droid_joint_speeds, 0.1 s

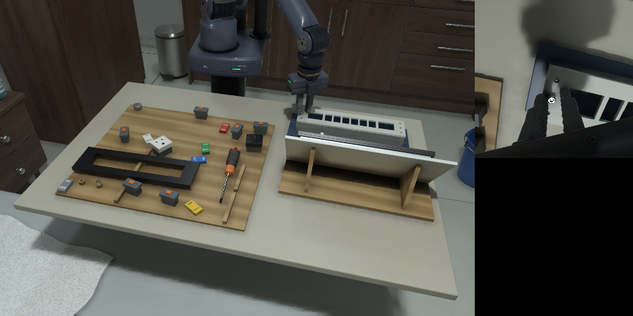R joints -39 51 72 0 57 -165, 472 338 66, 0 0 -100, -42 91 0, 19. Torso joints 492. Base. Camera 1493 271 715, -76 -10 -64, -14 99 0

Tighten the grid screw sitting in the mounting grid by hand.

[0.02, 0.01, -0.02, 0.00, 0.02, -0.03, 0.87, 0.000, 0.000, 0.000, 0.00]
